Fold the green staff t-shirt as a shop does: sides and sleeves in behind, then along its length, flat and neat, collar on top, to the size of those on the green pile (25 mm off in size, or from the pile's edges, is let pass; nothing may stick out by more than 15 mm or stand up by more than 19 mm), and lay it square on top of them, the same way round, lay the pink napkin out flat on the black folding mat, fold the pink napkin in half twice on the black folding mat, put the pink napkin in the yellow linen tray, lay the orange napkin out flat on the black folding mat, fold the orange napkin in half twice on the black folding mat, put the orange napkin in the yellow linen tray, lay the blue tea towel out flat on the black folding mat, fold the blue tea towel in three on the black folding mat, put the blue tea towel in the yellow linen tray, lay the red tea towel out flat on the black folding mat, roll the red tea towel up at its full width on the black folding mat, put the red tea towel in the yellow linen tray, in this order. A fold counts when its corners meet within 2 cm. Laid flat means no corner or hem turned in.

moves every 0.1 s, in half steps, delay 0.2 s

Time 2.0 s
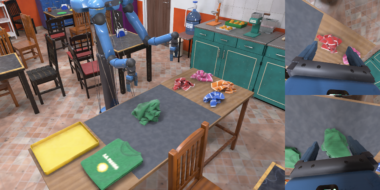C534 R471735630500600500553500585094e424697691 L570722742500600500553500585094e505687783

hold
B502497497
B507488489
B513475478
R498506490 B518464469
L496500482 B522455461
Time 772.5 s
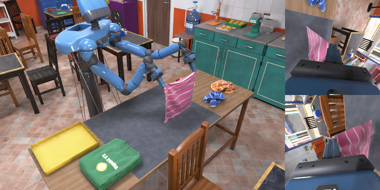C534 R533701577548559435462581545002e458732621 L598701633541581458552441438002e509687691

hold
hold
hold
hold
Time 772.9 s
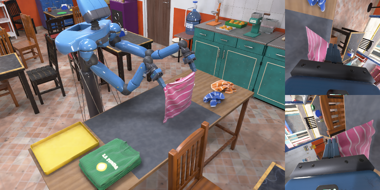C534 R533701577548559435462581545002e458732621 L598701633541581458552441438002e509687691

hold
hold
hold
hold
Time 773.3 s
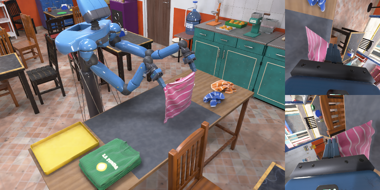C534 R533701577548559435462581545002e458732621 L598701633541581458552441438002e509687691

hold
R488516512502496500500 L488514512498500502500
R476534526506494500500 L476532528498502502500
R467544537506494498500 L467548539498502502500
R463548543506496498500 L463554545498502504500
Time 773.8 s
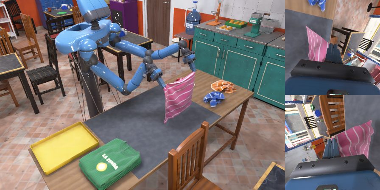C534 R532703578549559436461580545002e457733622 L597702634540581457552441438002e509689691

R463548543504498500500 L463550545
R467544539502500502500 L465540541500502502500
R469540536502500504500 L467536535502502502500
R469538536 L469534536502500502500
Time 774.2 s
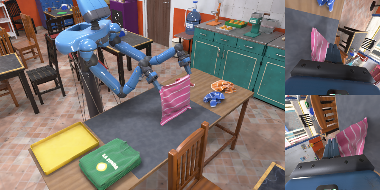C534 R524713587551561440461579547002e447742626 L590713643539581456552441438002e505707697

R467534535502500502500 L469534536502500502500
R467532537 L469532536502500502500
R467532537502500502500 L469532536502500502500
R467532535502500502500 L467534535502500502500
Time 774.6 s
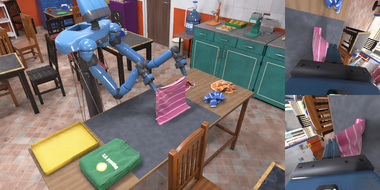C534 R518722595550563441459578548002e438747630 L583721651537582456553442437002e500718702

R467536535504500502500 L467538537502500502500
R467538535504500502500 L469540538502500502500
R467538533504500502500 L467542537502500502500
R467538531504500504500 L467542537502500502500
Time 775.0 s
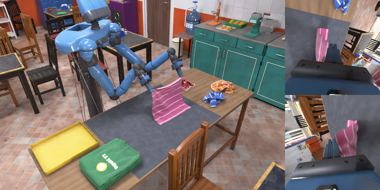C534 R511729604549565442458576549002e429752633 L576728659537583457554444437002e494727707

R467540533 L469542536
R467542535504500504500 L469542534502500502500
R469542536 L469542534
R469540536504500502500 L469540534502500502500
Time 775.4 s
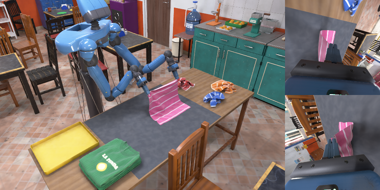C534 R504738611548567444457574551002e419755634 L569738668536584458554445436002e487736712

R469538536506498502500 L469538532502500502500
R469538536506498502500 L469538534504500502500
R469538536506498502500 L469536536
R469536536508496502500 L469534538502500502500
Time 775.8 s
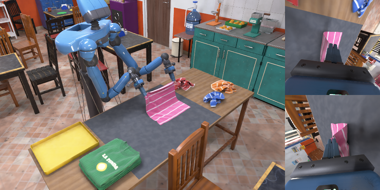C534 R497747619547570446455572553002e410757634 L563747675535585460555447435002e479743717

R469534536508496502500 L469534536502500504500
R469534536508496502500 L469534534
R465536537510496504500 L467534535504500502500
R463536539512496506500 L467534537504500502500
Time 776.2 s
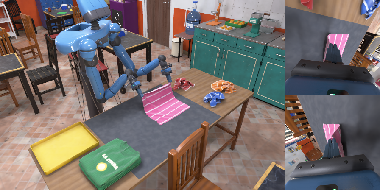C534 R490755627547573451453568556002e401758632 L556755683533586461556449435002e471748721

R469530536514496506500 L469530534504500504500
R478522530514496504500 L476524526
R486512516510498502500 L488514514502500502500
R496504504
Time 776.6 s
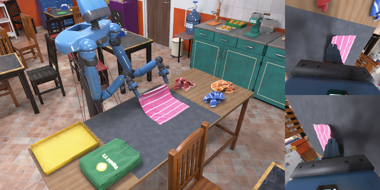C534 R483763635546578458449562560002e395759630 L549762691531588463557452433002e463752725

L500500500
hold
hold
hold
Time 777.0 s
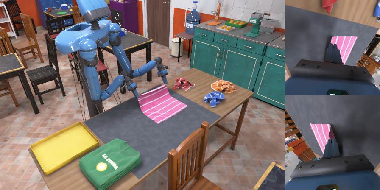C534 R481764637546580462448559562002e393759629 L547764693531588464557453433002e462753726

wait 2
R494504506508498504500 L494504508504500502500
R488510514514496508500 L486510516506500504500
R480516524516496508500 L478518526508500506500
R474520530518498508500 L471524532508500506500
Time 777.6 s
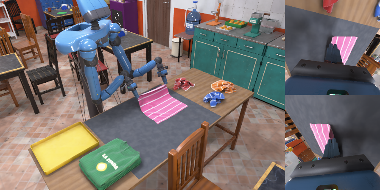C534 R481765638545582464447557563002e393759629 L547764693530589465557454432002e461753726

R469522534518498508500 L471524536508500506500
R469522538518496508500 L471526536508500508500
R467524541520498510500 L469528538508500508500
R465528541520498512500 L465530541510500508500
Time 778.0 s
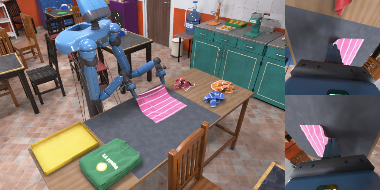C534 R476769644541588476443545568002e390758628 L541769700526592470559460430002e457754727

R469524538520498512500 L467526537510500508500
R476518530520498510500 L474520530510500508500
R486510516514498506500 L486510518508500506500
R496504504
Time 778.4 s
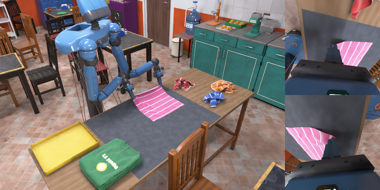C534 R469774653534594490439530573002e387758626 L534775708520595476561469427002e452756729

hold
hold
hold
hold
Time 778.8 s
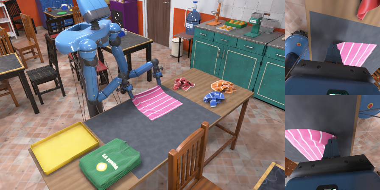C534 R467776655531595496437524574002e386758625 L533777710518596479562473426002e451756729

hold
R504490492494504498500 L506488492496502498500
R510478482488506494500 L512476482494504494500
R518466474486506492500 L520464472494504494500
R523462468486506494500 L529456464492504494500
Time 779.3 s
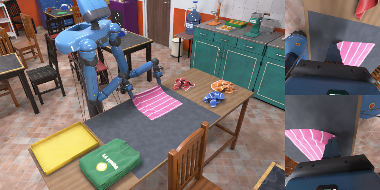C534 R468774654533594492439527574002e387758625 L533775709519596477561471426002e452756729

R529462464486506494500 L533458461492504494500
R529468464486506494500 L535466461494504496500
R529478466488504496500 L533474461
R527488466492502498500 L529482462
